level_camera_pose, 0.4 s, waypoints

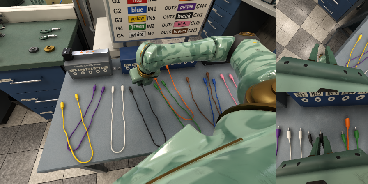R 14 419 368, -12 94 32, 93 0 36, 12. L -480 320 65, -19 94 27, 82 0 57, 23. Base. Head -35 53. Camera 472, 0 80 60, 100 0 0
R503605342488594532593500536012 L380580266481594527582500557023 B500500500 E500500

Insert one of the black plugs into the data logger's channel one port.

R506589339488594532593500536000
